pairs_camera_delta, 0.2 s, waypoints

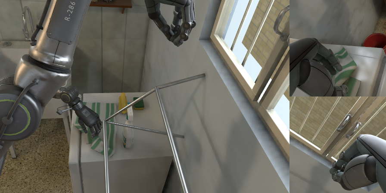R 60 -141 567, 17 70 69, 97 -22 -1, 0, tips 18 54 146, 27 61 150, 5 59 148, -15 61 145, -33 63 130. L -307 203 1396, -3 74 67, -85 -37 38, 34, tips 18 -30 148, 25 -81 149, 5 -81 149, -15 -82 145, -32 -85 130. Camera 1190, 11 -73 -67

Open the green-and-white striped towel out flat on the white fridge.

R: position x=-1 y=+0 z=+0 rotation rx=+0.0 ry=-0.5 rz=+0.6 grip=+1 thumb thumb_x=+3 thumb_y=+24 thumb_z=-11 index index_x=-4 index_y=-17 index_z=-8 middle middle_x=+0 middle_y=-6 middle_z=-3 ring ring_x=+0 ring_y=+0 ring_z=+0 little little_x=+0 little_y=+0 little_z=+0 | L: position x=-1 y=+2 z=+1 rotation rx=-0.9 ry=+8.9 rz=+9.5 grip=-1 thumb thumb_x=+0 thumb_y=+0 thumb_z=+0 index index_x=+0 index_y=+0 index_z=+0 middle middle_x=+0 middle_y=+0 middle_z=+0 ring ring_x=+0 ring_y=+1 ring_z=+0 little little_x=+0 little_y=+0 little_z=+0
